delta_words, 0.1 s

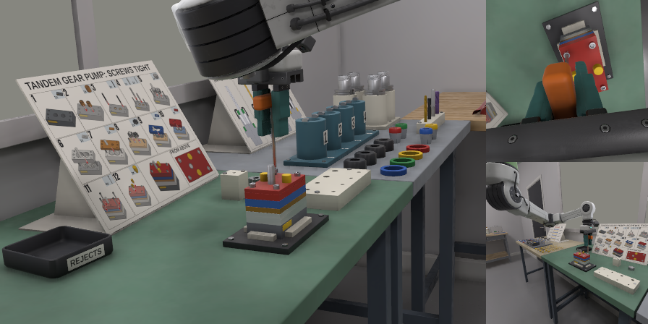R 38 166 1001, 0 100 0, 80 0 -60, 21. Base. Camera 1169, -1 21 98, 100 6 0

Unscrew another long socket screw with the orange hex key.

R left 1 up 6 near 2 cw 23 close 21 B500500500
